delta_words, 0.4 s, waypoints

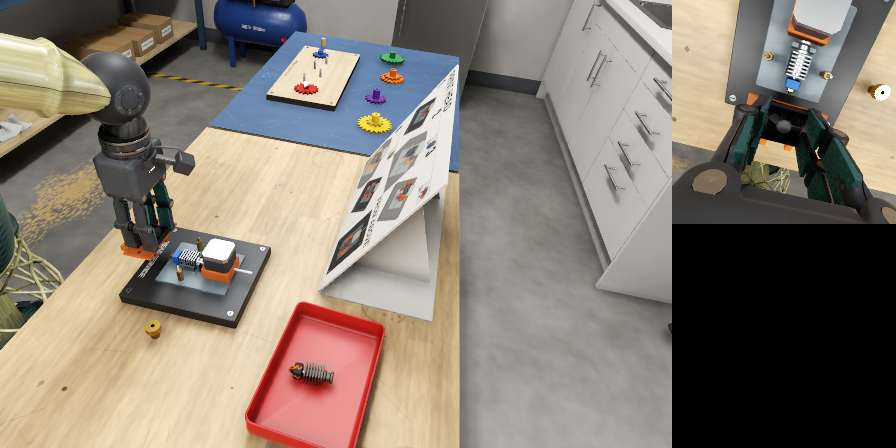R -255 483 519, 0 100 0, -21 0 -98, 39. Camera 573, 5 65 76, 100 -8 0

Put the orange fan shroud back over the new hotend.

R right 29 up 9 near 5 tipaway 0 close 6
